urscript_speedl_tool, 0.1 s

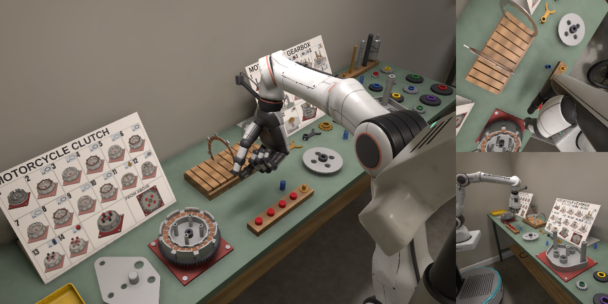R 30 726 820, -58 62 -53, 56 77 30, 0, tips 21 50 176, 22 83 178, 9 61 105, -14 57 93, -31 55 84. Base. Camera 1727, -1 63 78, 100 1 0

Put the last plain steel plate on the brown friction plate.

speedl(in_tool([0.094, 0.067, -0.151, -0.71, 0.05, -0.11]), a=5)
rq_move(255)
set_thumb([0.000, 0.000, 0.000])
set_index([0.000, 0.000, 0.000])
set_middle([0.000, 0.000, 0.000])
set_ring([0.000, 0.000, 0.000])
set_little([0.000, 0.000, 0.000])
set_base([0.000, 0.000, 0.00])
